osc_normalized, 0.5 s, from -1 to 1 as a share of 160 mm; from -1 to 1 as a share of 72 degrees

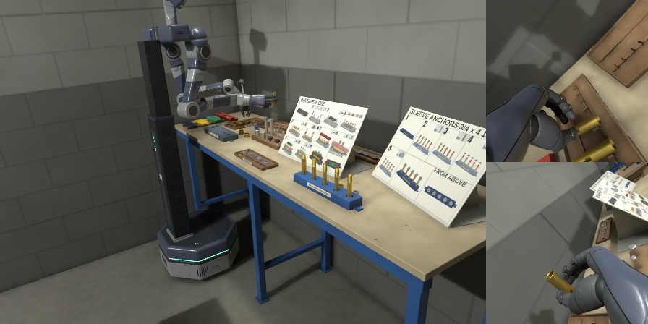R 472 -290 210, 98 0 -18, 1 -100 5, 14, tips 15 32 125, 23 62 125, 7 61 126, -10 43 56, -22 42 51. L 455 27 66, 0 12 -99, -100 0 0, 11, tips 15 -34 124, 24 -60 125, 6 -60 125, -10 -40 66, -21 -39 60. Base. Camera -629 -1959 595, 43 83 -35, 87 -49 -8

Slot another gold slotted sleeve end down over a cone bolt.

[0.000, 0.000, 0.000, 0.000, 0.000, 0.000, 0.99, 0.000, 0.000, 0.000, 0.000, 0.000, 0.000, 0.000, 0.000, 0.000, 0.000, 0.000, 0.000, 0.000, 0.000, 0.000, -0.003, -0.003, -0.016, 0.000, 0.001, -0.007, 0.50, -0.001, 0.029, 0.000, 0.000, -0.030, -0.001, 0.000, -0.031, 0.000, 0.000, 0.000, 0.000, 0.000, 0.000, 0.000, 0.000, 0.000, 0.000]
